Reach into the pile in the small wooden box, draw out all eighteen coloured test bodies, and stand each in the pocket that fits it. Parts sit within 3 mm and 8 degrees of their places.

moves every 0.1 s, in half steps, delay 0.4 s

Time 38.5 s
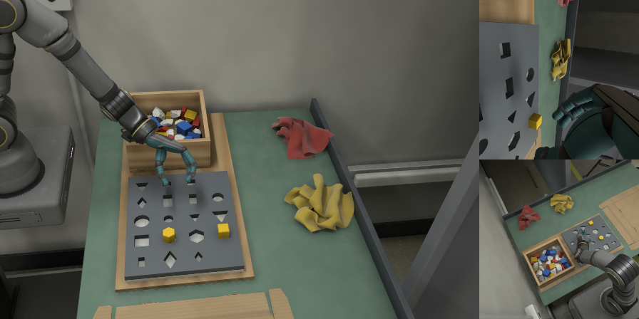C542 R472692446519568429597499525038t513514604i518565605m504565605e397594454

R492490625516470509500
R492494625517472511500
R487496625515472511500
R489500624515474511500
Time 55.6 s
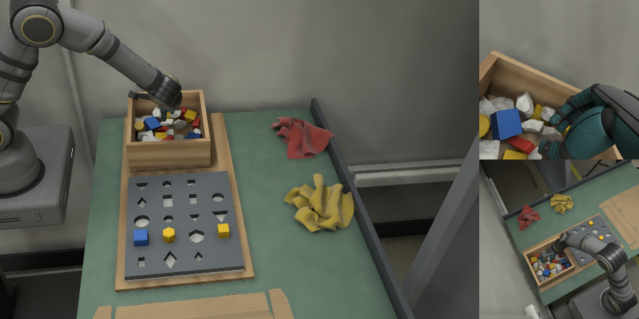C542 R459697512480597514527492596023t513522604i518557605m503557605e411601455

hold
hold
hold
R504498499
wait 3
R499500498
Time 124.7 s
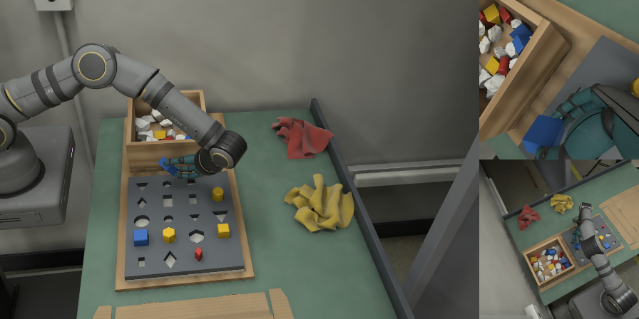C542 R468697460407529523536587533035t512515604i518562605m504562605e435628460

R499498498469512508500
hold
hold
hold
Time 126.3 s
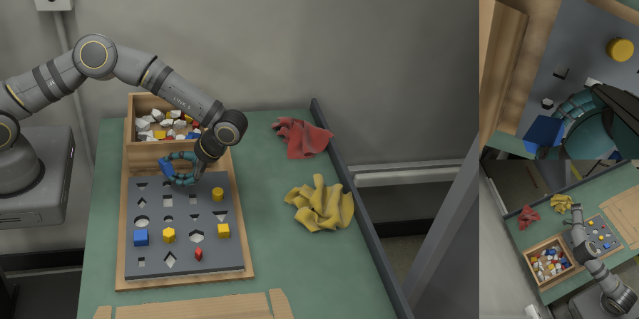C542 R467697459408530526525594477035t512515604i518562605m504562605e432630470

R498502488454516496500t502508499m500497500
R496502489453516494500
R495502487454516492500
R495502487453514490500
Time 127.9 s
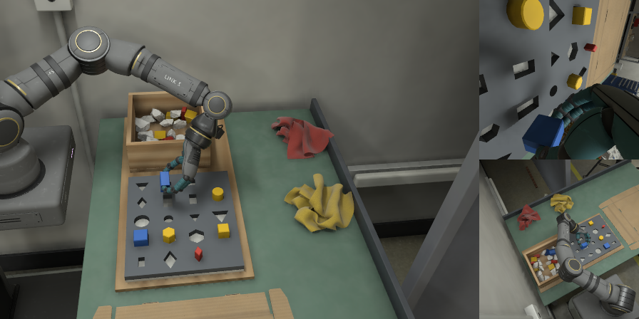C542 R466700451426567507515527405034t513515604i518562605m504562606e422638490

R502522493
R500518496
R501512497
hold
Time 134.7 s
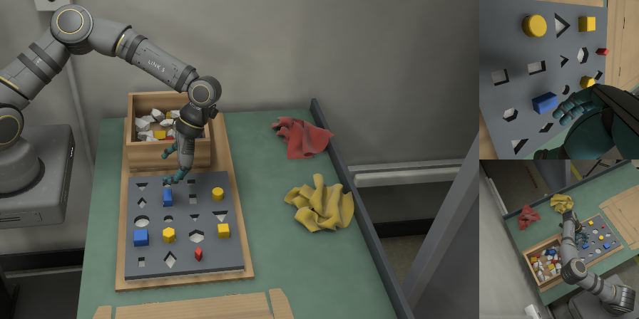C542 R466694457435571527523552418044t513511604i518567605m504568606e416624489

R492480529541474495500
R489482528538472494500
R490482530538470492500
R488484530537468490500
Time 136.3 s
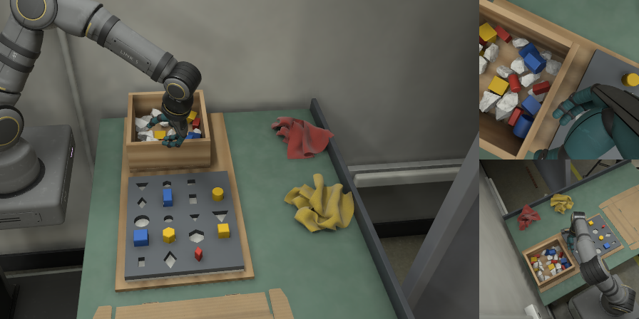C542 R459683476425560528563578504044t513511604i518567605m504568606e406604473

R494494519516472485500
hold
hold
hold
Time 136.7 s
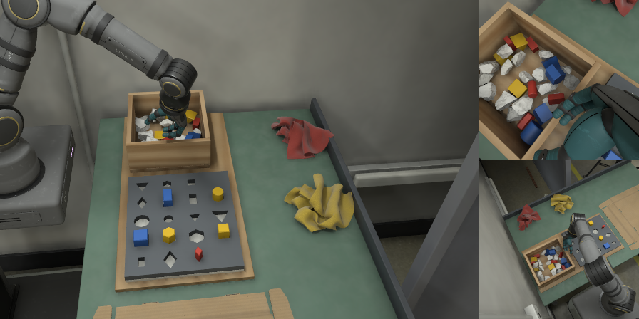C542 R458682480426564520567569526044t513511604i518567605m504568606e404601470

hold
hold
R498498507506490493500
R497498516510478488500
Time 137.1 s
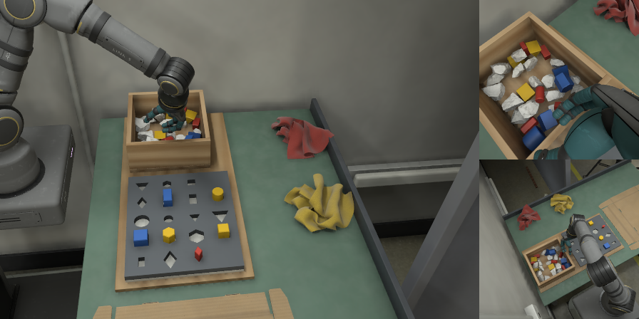C542 R457681482428567517568564537044t513511604i518567605m504568606e403600469

R496500523514466482500
R495502526516462479500
R493504526518460478500
R494504528517460477500
R492506529517460477500
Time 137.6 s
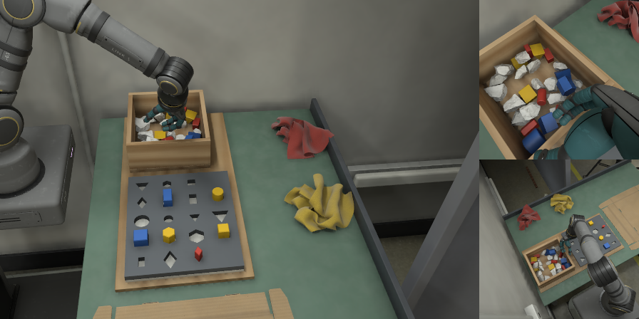C542 R457681482429568515568562540044t513511604i518567605m504568606e403600468

R494506530514460475500e492496501
R494506530514460475500
R497508531514460475500
R496510529514460475500
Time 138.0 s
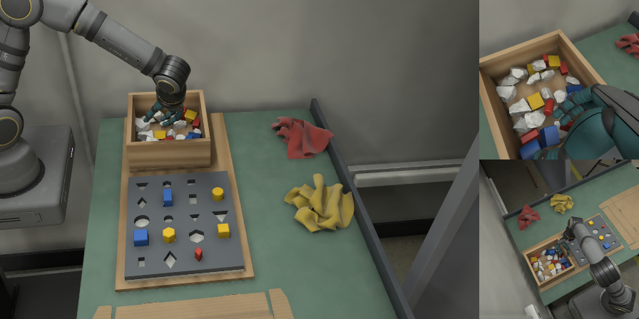C542 R456682487435576506563548561044t513511604i518567605m504568606e401599467

R496510529512460476500
R496512529512462476500
R496510529512462476500
R496512529512462474500
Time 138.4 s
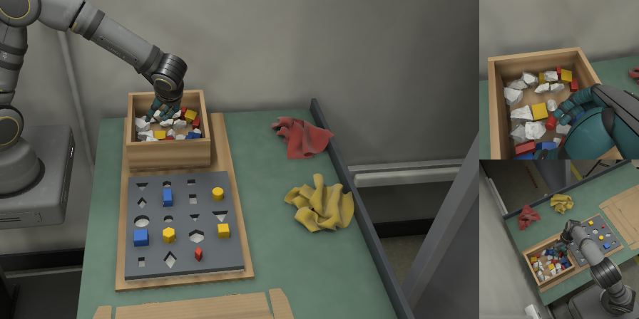C542 R455683491445584499553535577044t513511604i518567605m504568606e400598467

R496512529512460474500
R495512532513460472500
R496512534514460474500
R496512534513462472500
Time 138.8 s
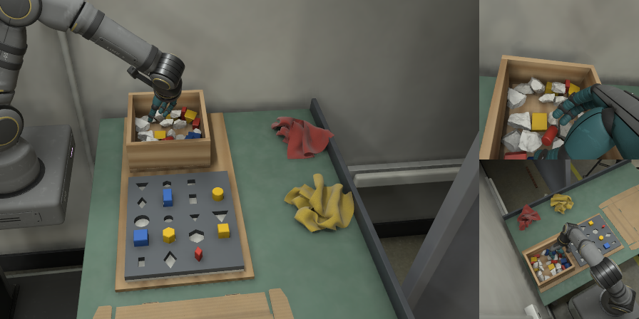C542 R455686496457590495540524589044t513511604i518567605m504568606e400598467

R497510531511462472500
R497510531511462472500
R497510531511462472500
R497518531511462472500
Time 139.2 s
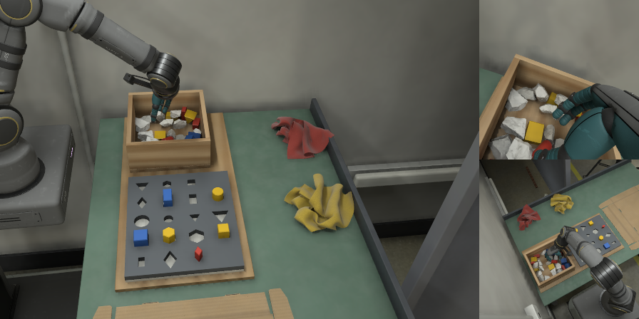C542 R455688501472596493522513597044t513511604i518567605m504568606e400598467

R497532531512466474500
R496562523507474480500e521520528
R496584512
R497576503
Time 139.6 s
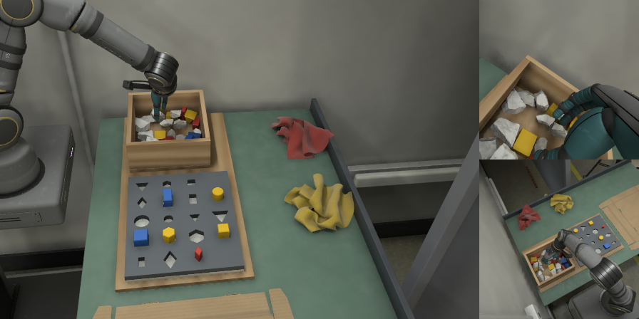C542 R455690506488599495503505600044t513511604i518567605m504568606e400598467

R498548501501498497500
hold
hold
R501500497
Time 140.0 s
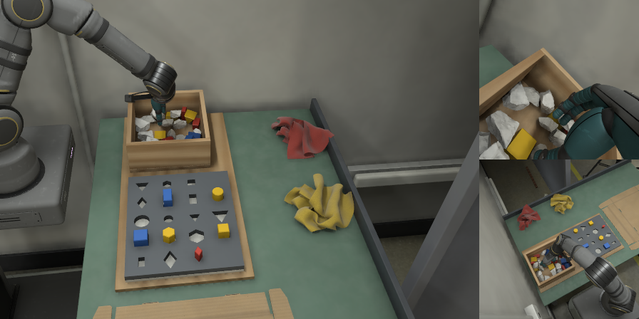C542 R454699510498600498490502599044t513511604i518567605m504568606e402600470

hold
hold
hold
hold
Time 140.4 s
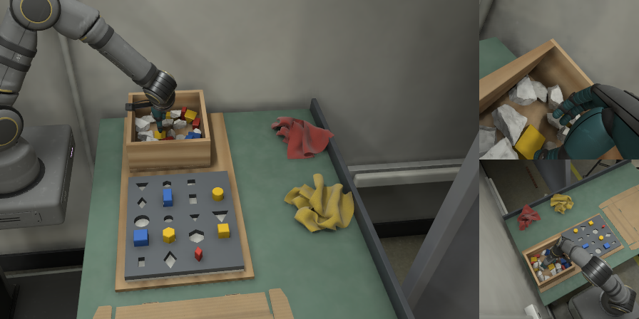C542 R454703510499600498490502599044t513511604i518567605m504568606e405602472

R502498499
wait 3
R502520499
R504538500
R503544501
R503536501
R500524504
R499514509
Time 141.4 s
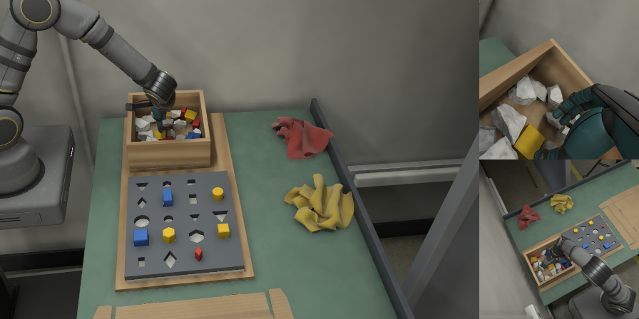C542 R455703510499600498490502599044t513511604i518567605m504568606e405603472

R497506514
R496502517
R494500517
R494500517
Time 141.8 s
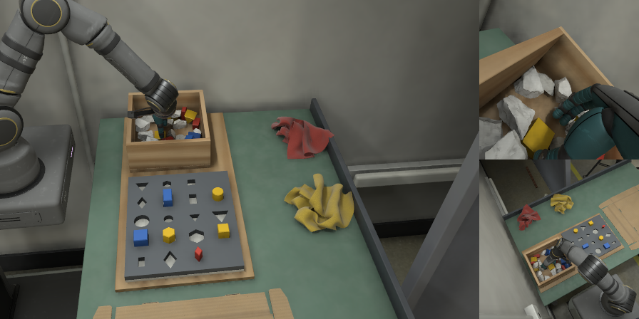C542 R455709510499600498490502599044t513511604i518567605m504568606e408606474

R495500508
R496502500
R496506495
R497512497500498500500m499501499
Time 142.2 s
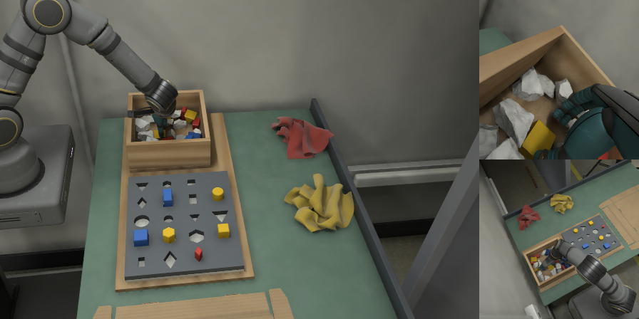C542 R454710512499600498490502599044t513511604i518567605m504568606e408606475

Rm499501499
hold
Rt501500501m500502501
hold
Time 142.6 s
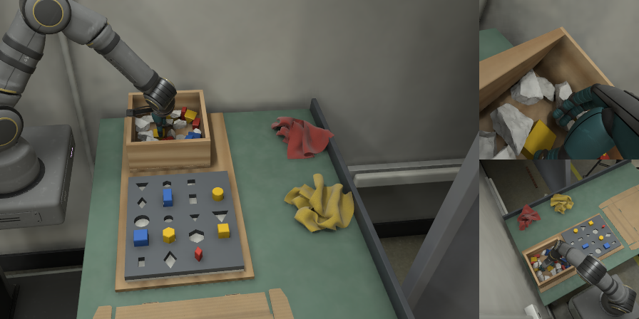C542 R453710513500600498490502599043t513511604i518567605m504567606e408606475

Rm500503501
hold
R499506498
R500500496t502501500
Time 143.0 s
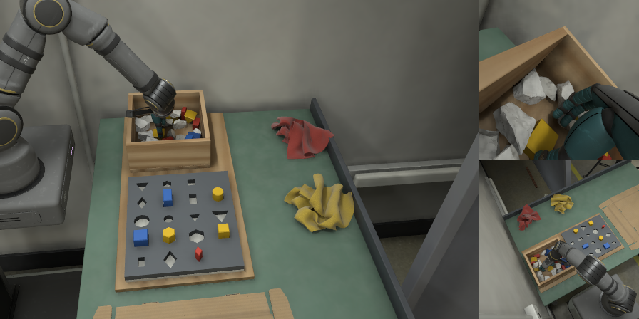C542 R453711513500600498489502599044t512511604i518567605m503566604e408606475

R502494493m501503501
R501494491m501503501
R503498490
R503506490m500499500
R504512494t499500500
hold
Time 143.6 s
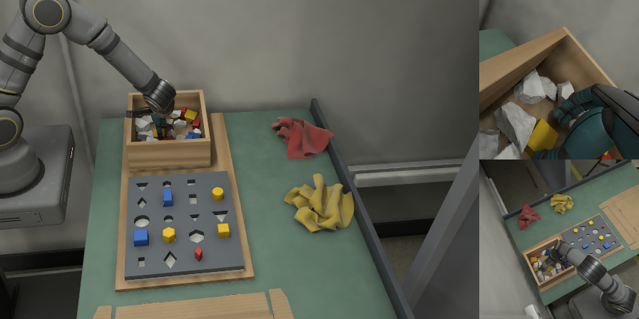C542 R453711513500600498489502599044t513511605i518567605m503569605e408606475

R501506497
hold
hold
Rm499499500
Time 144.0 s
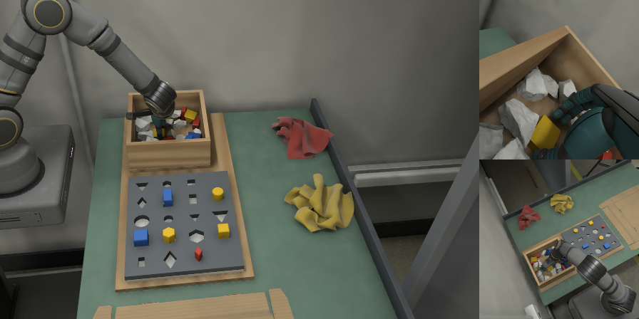C542 R454712512500600498489502599044t513511605i518567605m504569606e409606475

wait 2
Rm500500499
R499502498
R497504499500502500500
R495506498
hold
Rm500501501
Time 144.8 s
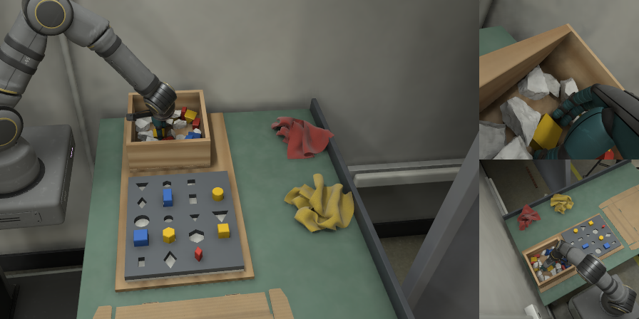C542 R453712512500600498489502599044t513511605i518567605m503567605e409607475

hold
hold
hold
Rt500505500i500495500m500496500
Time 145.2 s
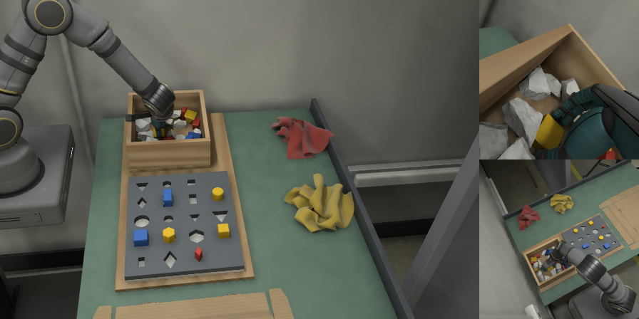C542 R453713511500600499490501599043t512511605i518567605m503567604e409606475

Rm500495500
Ri500495500
Rt500505500i500495500m500495500
Rt501500500i500495500m500495500
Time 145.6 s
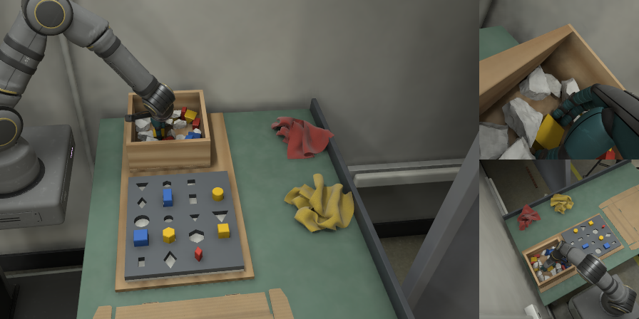C542 R453713511500600499490501599043t512512605i518567605m503567605e409606475

Rt500502500i500499500m501500500
Rt501507498i500497499m500500499
Rt501512498i499496499m500499499
Rt501512497i499494498m500497499
Rt500511498i499492498m500496499
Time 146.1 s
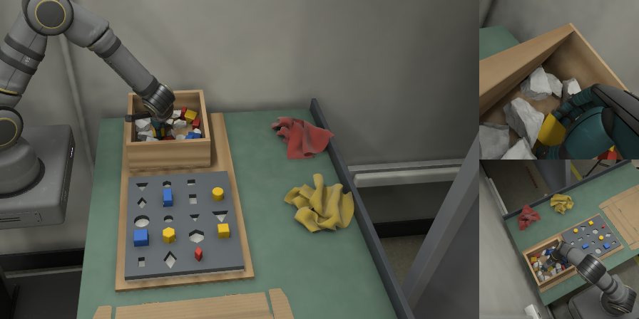C542 R453713511500600498490502599033t512515605i518561606m503561605e409607475

hold
Ri500492499
Rm500496499
hold
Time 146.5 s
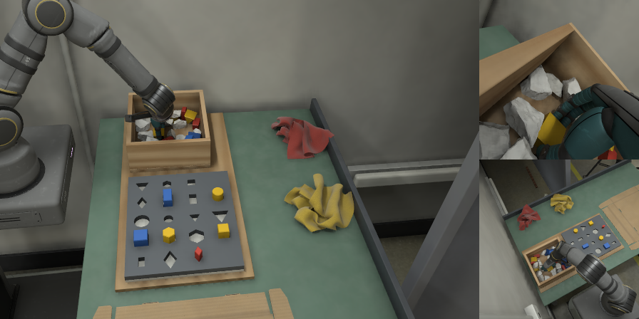C542 R453713511500600498490502599032t513517604i518561605m503562605e409607475

hold
R500492500
R498482501
R499462498
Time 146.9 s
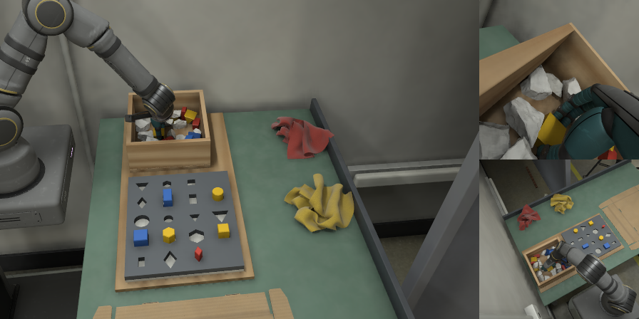C542 R453713511500600498490502599032t512517604i518561605m503562605e409607475

R501444497e469476486
R507424497
R519414499501498497500
R548418501502496493500
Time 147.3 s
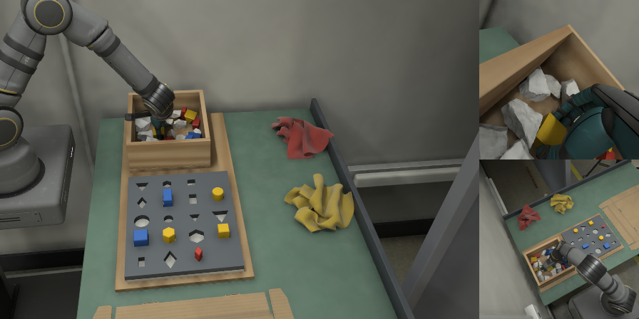C542 R453712512500600498490502599032t512517604i518561605m503562605e409606475

R573430500504494488500
R599442497503492484500
R612452490504492481500
R617460482502492482500
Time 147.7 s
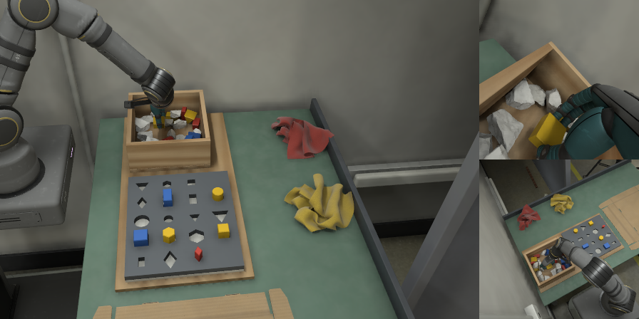C542 R454701511500600499489501599032t512517604i518561605m503562605e404602472

R617466469502492482500e552538508
R617476454501492487500
R613482438500492489500
R604494420
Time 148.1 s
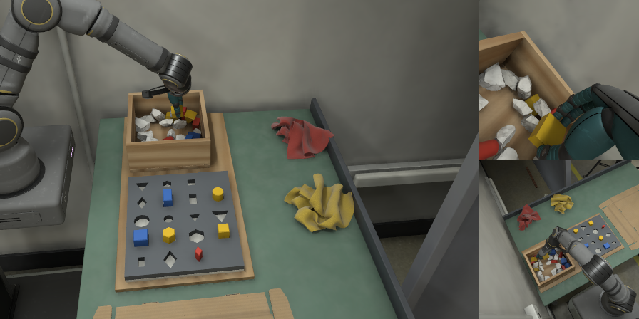C542 R469692511508600500485501599032t512517604i518561605m503562605e406603471

R593504405497498497500
R574520395497500503500
R555534392497502508500
R537548388499502513500
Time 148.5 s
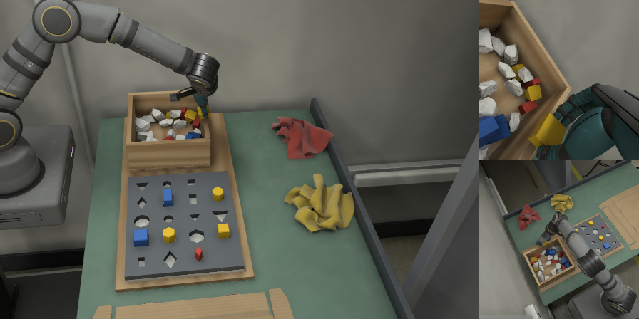C542 R487688505515599501481502598032t512517604i518561605m503562605e415609472

R523556386499504515500e552554461
R512560384501506519500
R505564389501506519500
R499562413500506517500
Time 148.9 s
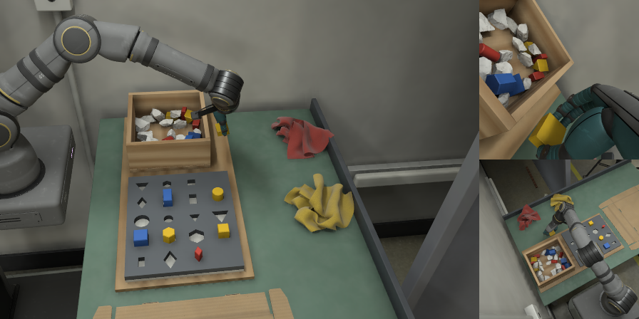C542 R498691489513599500481503598032t512517604i518561605m503562605e425617467

R498558439500504513500
R496550467
R498540484
hold
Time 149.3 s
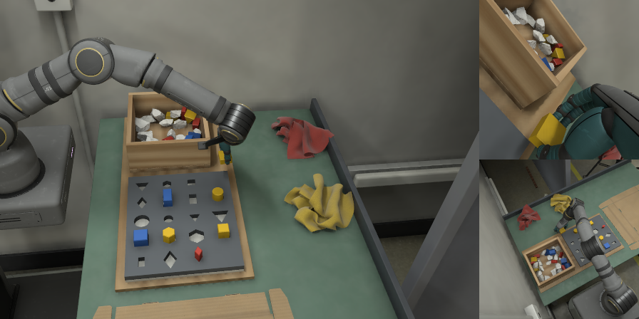C542 R500700472504600500483501599032t512517604i518561605m503562605e433626461

R499512496
R499504498
hold
hold
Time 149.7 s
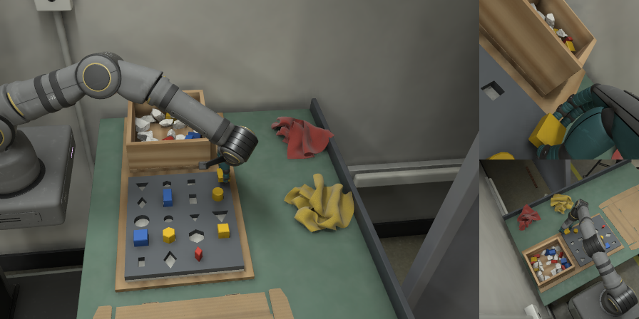C542 R500708466499600500484500599032t512517604i518561605m503562605e437632457

hold
hold
hold
hold
R498500501
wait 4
R499500498499502503500
R499504498
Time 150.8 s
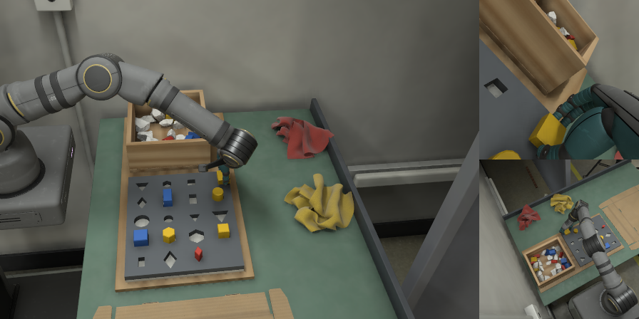C542 R499709466499600500485500599032t512517604i518561605m503562605e437632457

R499506498500504504500
R499508498500504504500
R499506498500502504500
hold
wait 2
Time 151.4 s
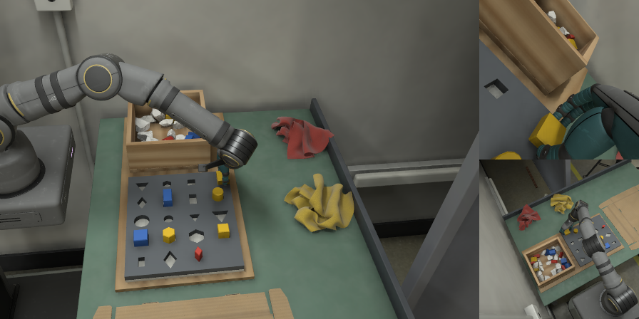C542 R499710466498600499485501599032t512517604i518561605m503562605e437633457

hold
Rt500505499i500496499m500498499
Rt500501500i500499500m500499500
Rt500499500i500501500m500501500
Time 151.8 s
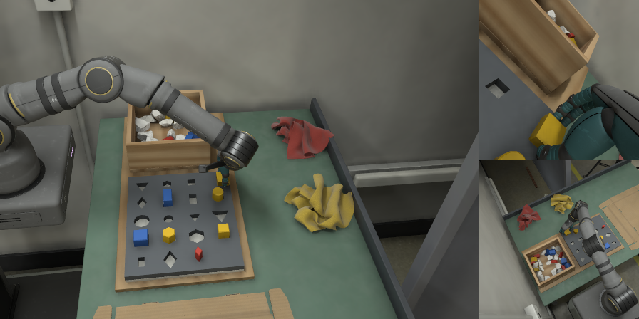C542 R499711466496600499486501599032t512517604i518561605m503562605e437634456

Rt500499500i500502500m500502500
Rt500498500i500503500m500503500
Rt500497500i500503500m500503500
Rt500496500i500504500m500503500
Rm500503500
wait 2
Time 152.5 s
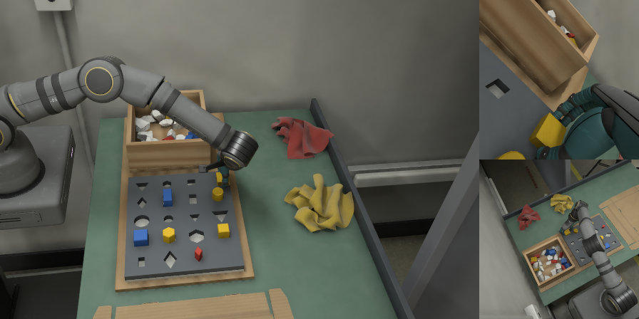C542 R499711466496600499486501599037t512514604i518564605m503564605e438634456

Rt501500500
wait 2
R502484499
R502472499500502500500
R502468499504510505500
R501474497508520510500
R503486497510530515500
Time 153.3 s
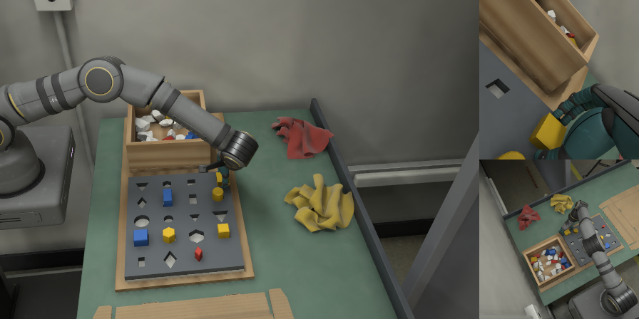C542 R499711466496600499486501599043t513511604i518567605m503567605e438634456

R502494495513536517500
R502500495513540518500
R502500493516542520500
R502500493516542520500e501500491
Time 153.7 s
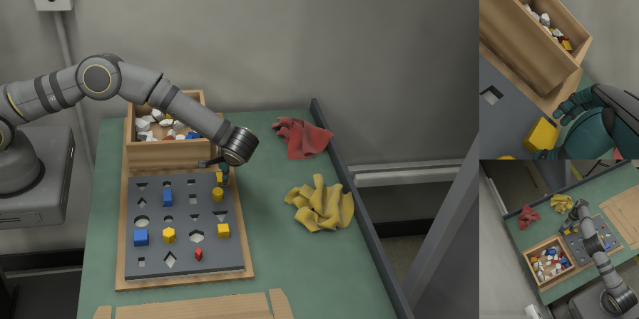C542 R499707466494600500490499600043t513511604i518567605m503567605e437632456

R502500493516542520500
R502500493514542520500
R502502493514542520500
R502502493514542520500
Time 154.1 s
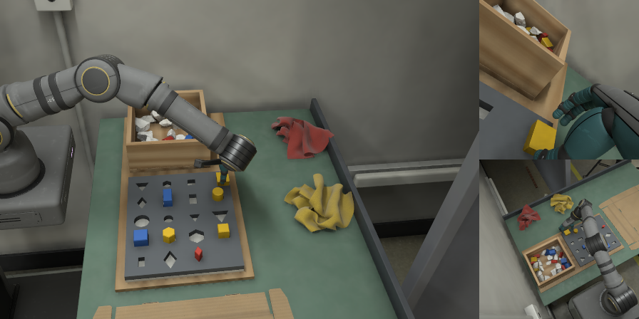C542 R499706466486599509511492599043t513511604i518567605m503567605e437632453

R502502495516542520500
R502502495516542520500
R502502493514542520500
R501500491514542520500
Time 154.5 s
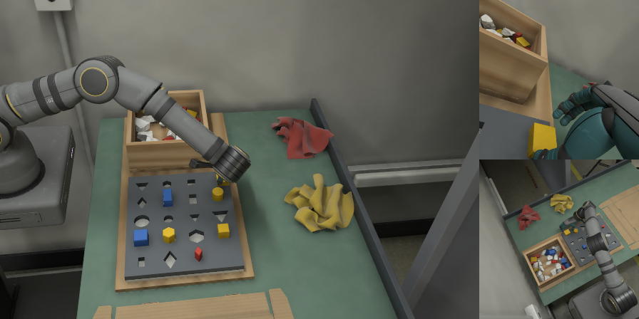C542 R499706465479595521534487593043t513511604i518567605m503567605e437631452

R500500494514542520500
R500500494516542520500
R500502494516544520500
R500502494516544520500
